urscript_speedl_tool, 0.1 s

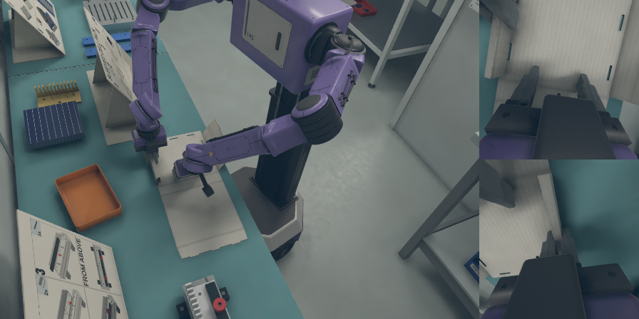R -189 943 804, 0 100 0, -93 0 -37, 12. L -74 951 768, -20 86 46, 92 0 40, 66. Base. Camera 1820, 7 75 66, 100 -10 0

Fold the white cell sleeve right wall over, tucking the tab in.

speedl(in_tool([0.001, 0.001, 0.011, 0.00, 0.00, 0.00]), a=5) # right
rq_move(228) # right
speedl(in_tool([0.000, 0.000, 0.000, 0.00, 0.00, 0.00]), a=5) # left
rq_move(76) # left
set_base([0.000, 0.000, 0.00])
